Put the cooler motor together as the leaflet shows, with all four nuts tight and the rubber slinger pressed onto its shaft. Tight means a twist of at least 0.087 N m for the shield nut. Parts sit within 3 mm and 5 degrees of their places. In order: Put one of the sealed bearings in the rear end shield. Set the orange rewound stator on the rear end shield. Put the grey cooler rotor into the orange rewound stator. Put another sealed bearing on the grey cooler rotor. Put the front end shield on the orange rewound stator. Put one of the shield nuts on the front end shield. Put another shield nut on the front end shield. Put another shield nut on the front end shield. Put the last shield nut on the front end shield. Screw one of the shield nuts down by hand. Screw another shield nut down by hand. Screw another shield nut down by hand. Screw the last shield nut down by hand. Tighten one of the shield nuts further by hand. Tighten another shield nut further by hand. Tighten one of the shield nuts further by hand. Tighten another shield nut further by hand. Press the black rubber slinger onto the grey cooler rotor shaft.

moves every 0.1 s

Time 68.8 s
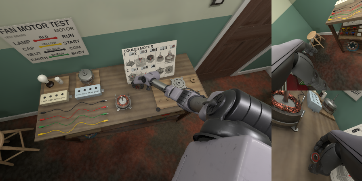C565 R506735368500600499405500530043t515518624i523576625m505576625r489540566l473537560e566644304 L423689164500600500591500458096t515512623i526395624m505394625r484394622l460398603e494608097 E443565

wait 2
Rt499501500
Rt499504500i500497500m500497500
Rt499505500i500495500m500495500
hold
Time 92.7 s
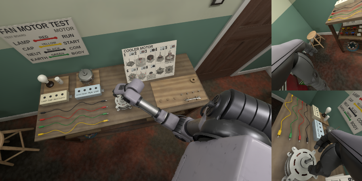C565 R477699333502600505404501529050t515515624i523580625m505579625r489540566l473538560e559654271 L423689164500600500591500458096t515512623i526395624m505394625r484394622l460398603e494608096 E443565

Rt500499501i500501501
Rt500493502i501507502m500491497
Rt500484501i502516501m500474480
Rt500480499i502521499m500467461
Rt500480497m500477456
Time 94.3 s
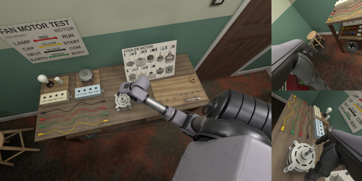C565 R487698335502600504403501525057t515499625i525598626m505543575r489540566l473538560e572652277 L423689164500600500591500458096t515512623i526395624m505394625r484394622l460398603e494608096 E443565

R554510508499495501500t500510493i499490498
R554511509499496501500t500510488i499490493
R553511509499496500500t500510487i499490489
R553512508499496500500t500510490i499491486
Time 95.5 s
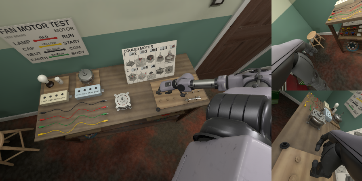C565 R552714344501600502400501508014t515525609i523565610m505543574r489540566l473538560e621605310 L423689164500600500591500458096t515512623i526395624m505394625r484394622l460398603e494608096 E443565

R534509506499498500500
R534510505499497499500t501502499i500497499m500500499r500500499l500500499
R540511506499497499500t500501500i500500499m500501500r500501500l500499500
R546512506499496500500m500501500r500501500l500499500
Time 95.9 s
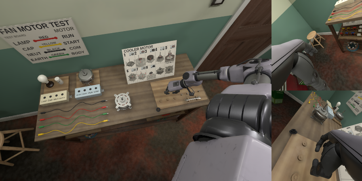C565 R568718347501600502400501505011t516527608i522563609m505543574r489540566l473538559e619600316 L423689164500600500591500458096t515512623i526395624m505394625r484394622l460398603e494608096 E443565

R551513508499495501500t500501500i500502500m500500501r500500501
R549513509499495501500i500501501r500499500l500501500
R542512507498496500500t500501500m500499500
R530510505499496500500
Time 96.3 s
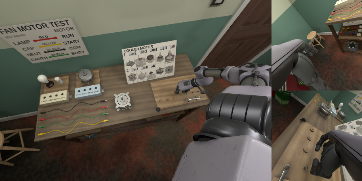C565 R590724351500600500400500498010t516528608i522564610m505544575r489540566l473538559e617607314 L423689164500600500591500458096t515512623i526395624m505394625r484394622l460398603e494608096 E443565

R517506503
hold
hold
R500500500499500499500
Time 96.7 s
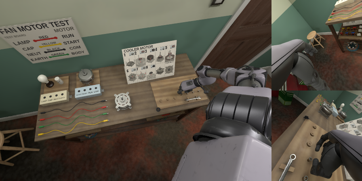C565 R595726351500600500400500496010t516529609i522564610m505543574r489540566l473538559e616610313 L423689164500600500591500458096t515512623i526395624m505394625r484394622l460398603e494608097 E443565

R500500500
R499500500500500500500
hold
R500500500
R500501500
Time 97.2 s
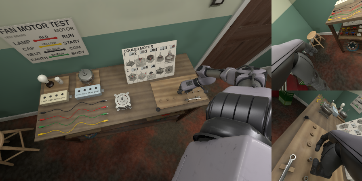C565 R595726351500600500400500495010t516529609i522564610m505543574r489540566l473538559e616610313 L423689164500600500591500458096t515512623i526395624m505394625r484394622l460398603e494608097 E443565

R501508500
R502514500500499500500
R500514499
R500511500
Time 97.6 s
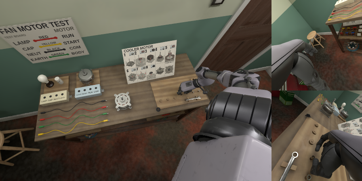C565 R595730351500600500400500495010t516529609i522564610m505543574r489540566l473538559e612615311 L423689164500600500591500458096t515512623i526395624m505394625r484394622l460398603e494608097 E443565

R500508500
R500508499
R500506500
hold
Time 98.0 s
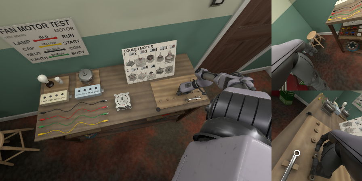C565 R595733351500600500400500495010t516529609i522564610m505543574r489540566l473538559e609619311 L423689164500600500591500458096t515512623i526395624m505394625r484394622l460398603e494608097 E443565

R501501500
hold
Rt500503500i500496500
Rt500505500i500495500
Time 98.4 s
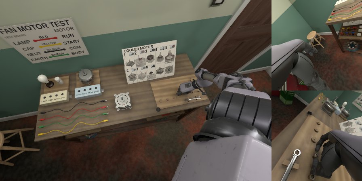C565 R595734351500600500400500495009t516529609i522564610m505543574r489540566l473538559e609620311 L423689164500600500591500458096t515512623i526395624m505394625r484394622l460398603e494608097 E443565

Ri500495500
Ri500495500
Rt500502500i500495500
Rt500502500i500495500
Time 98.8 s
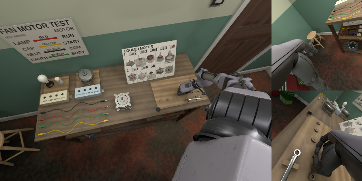C565 R595734351500600500400500495001t516534609i522557610m505543574r489540566l473538559e609620311 L423689164500600500591500458096t515512623i526395624m505394625r484394622l460398603e494608097 E443565

Rt500503500i500495500
Rt500504500i500499500
Rt500500499i500498499
R500501500t501502498i500496497m500500499r500500499l500500499
Rt500503498i499494497m500500497r500500497l500500498
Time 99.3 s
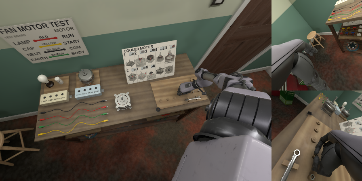C565 R595734351500600500400500495000t516535608i522555610m505543574r489540566l473538559e609620311 L423689164500600500591500458096t515512623i526395624m505394625r484394622l460398603e494608097 E443565

Rl500500497
Rm500500497r500500497
Rt501504498m500500497r500500497l500500498
Rt501505498i500494496m500500497l500500498
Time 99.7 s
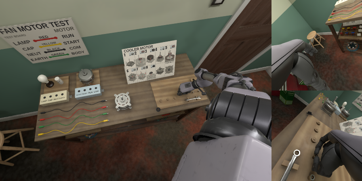C565 R595734351500600500400500495000t515535608i521554610m505543570r489540562l473538556e609620311 L423689164500600500591500458096t515512623i526395624m505394625r484394622l460398603e494608097 E443565

Rt501506498i500493496m500500497r500501497l500500498
hold
Rt501507497m500500497r500501497l500501498
hold
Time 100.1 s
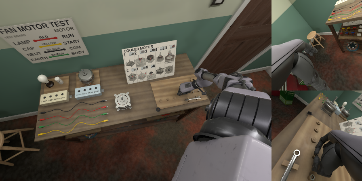C565 R595734351500600500400500495000t515535608i521554610m505543566r488541558l473539554e609620311 L423689164500600500591500458096t515512623i526395624m505394625r484394622l460398603e494608097 E443565

R501498500i499492495m500500497r500501498l500501498
R501494500
R500491501t501505498i499493496m500501498r500501499l500501498
R500490501t501506498r500501499
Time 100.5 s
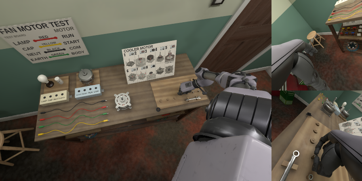C565 R595731351501600500400501495000t515535608i521554610m505544564r488542557l472540551e611617311 L423689164500600500591500458096t515512623i526395624m505394625r484394622l460398603e494608096 E443565

R488491503500497500500t501504499i500495497m500501499r500501499
R469492507500492500500t501503499i500496498m500501501r500500501l500500501
R452491511500490500500m500500502
R446490511500490500500r500499502l500499502
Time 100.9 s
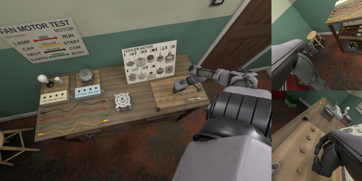C565 R580727355501600500401501484000t515535609i521554610m505545565r488542557l472540552e612615313 L423689164500600500591500458096t515512623i526395624m505394625r484394622l460398603e494608096 E443565

R445490509500491500500m500499502r500499502
R445491508500492500500
R443491507500492501500
R444491506500492501500
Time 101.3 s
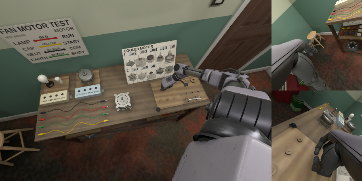C565 R557723358500600500404500471000t515535609i521553610m505544566r488541559l473539553e606619315 L423689164500600500591500458096t515512623i526395624m505394625r484394622l460398603e494608097 E443565

R446491504500492500500
R445491502501492500500i500497498
R445491500501492500500l500500501
R445491499500493500500
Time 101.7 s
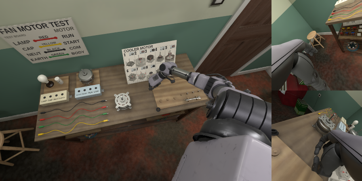C565 R533719359500600500408500460000t515535609i521554610m505544566r488541559l473539553e595628314 L423689164500600500591500458096t515512623i526395624m505394625r484394622l460398603e494608097 E443565

R445491498500493500500
R446492496500492500500
R445492494500492500500
R444492492500493500500
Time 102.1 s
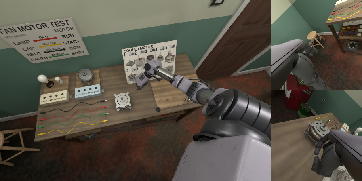C565 R509716357500600500413500450000t515535609i521554610m505544566r488541559l473539554e577638312 L423689164500600500591500458096t515512623i526395624m505394625r484394622l460398603e494608097 E443565

R445493491500493500500
R446493489500492500500
R445494487500492500500
R446495485500492500500
